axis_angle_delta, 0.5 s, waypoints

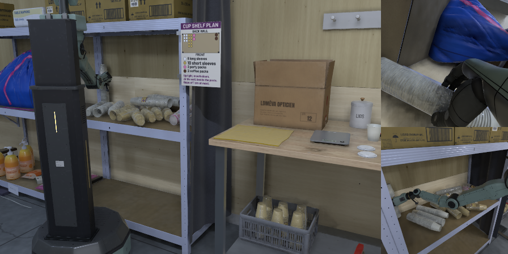R 984 172 1016, 96 -4 -29, 4 100 -1, 60, tips 20 18 149, 28 96 150, 6 97 149, -16 98 145. Base. Camera -1814 -900 1326, 97 11 -23, 11 -99 -1

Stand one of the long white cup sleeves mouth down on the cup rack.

position: 0.0 0.0 -0.3; rotation: 0.04 -0.99 0.11 0.1; gripper: 4.5; thumb: 0.2 4.0 -1.1; index: 0.0 -2.4 -0.4; middle: 0.0 -1.1 -0.2; ring: -0.1 -0.6 0.0
base: 0.0 0.0 0.0
